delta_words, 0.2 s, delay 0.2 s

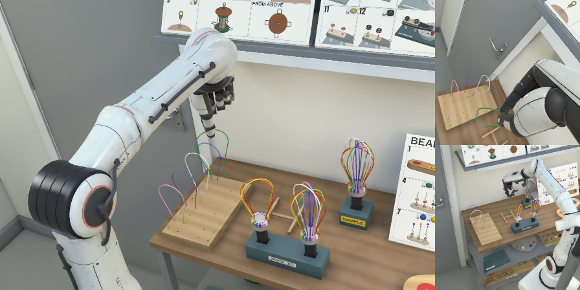R -118 697 1065, 1 100 1, -18 -1 98, 0, tips 22 56 177, 23 76 178, 9 62 100, -14 58 88, -30 56 80. Base. Camera 1098, -8 57 81, 99 14 0

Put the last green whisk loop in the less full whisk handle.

R right 44 up 31 near 12 tipnear 1 ccw 24t500502500i500497499m500500501r500500500l500500500 B500500500
